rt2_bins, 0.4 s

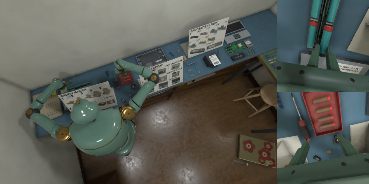R 465 -304 162, 0 0 -100, 0 -100 0, 73. L 545 248 44, 0 0 -100, -100 1 0, 17. Base. Camera -105 -274 1354, 29 -8 -95, -34 -94 -2

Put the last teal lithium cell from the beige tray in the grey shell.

0 128 128 128 128 128 128 86 128 128 124 128 128 128 231 128 128 128
